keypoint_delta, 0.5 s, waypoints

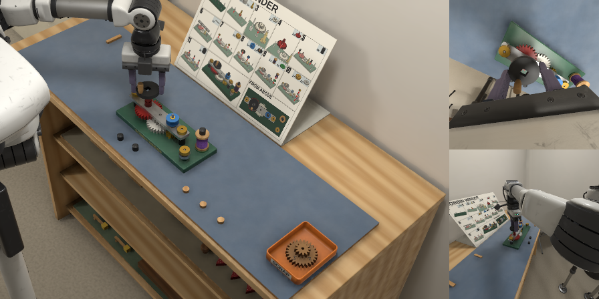R -132 1116 1275, 0 100 0, 100 0 -3, 57. Base. Camera 1235, 4 72 69, 100 -5 0

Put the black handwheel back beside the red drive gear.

R500512500505501499496501500
